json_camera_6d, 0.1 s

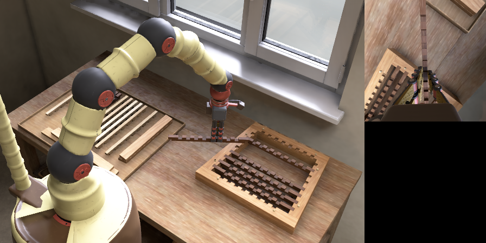R 135 57 1814, -1 73 68, 3 -68 73, 13. Base. Camera 1388, 0 -73 -68
{"arm": {"position": [0.135, 0.057, 1.814], "rotation": [-1.000, -0.024, 0.013, 0.026, -0.682, 0.731], "gripper": 0.013}, "base": [0.000, 0.000, 0.000]}

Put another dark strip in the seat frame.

{"arm": {"position": [0.183, 0.071, 1.796], "rotation": [-0.989, -0.103, 0.104, 0.146, -0.676, 0.722], "gripper": 0.009}, "base": [0.000, 0.000, 0.000]}
